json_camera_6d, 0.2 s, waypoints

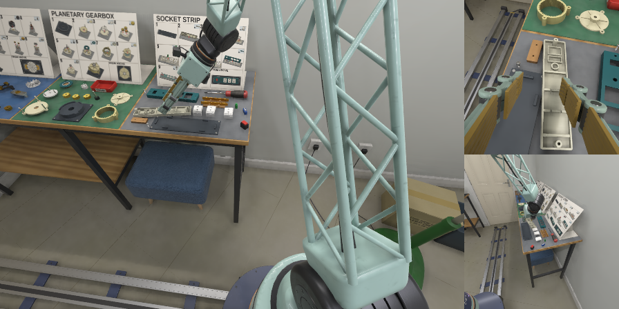R -258 -204 841, -66 51 55, 1 -72 69, 65. Base. Camera 591, 0 -64 -77
{"arm": {"position": [-0.258, -0.204, 0.841], "rotation": [-0.751, -0.463, -0.472, 0.012, -0.724, 0.690], "gripper": 0.065}, "base": [0.000, 0.000, 0.000]}

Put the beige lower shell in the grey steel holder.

{"arm": {"position": [-0.280, -0.217, 0.863], "rotation": [-0.751, -0.446, -0.487, -0.048, -0.698, 0.714], "gripper": 0.068}, "base": [0.000, 0.000, 0.000]}
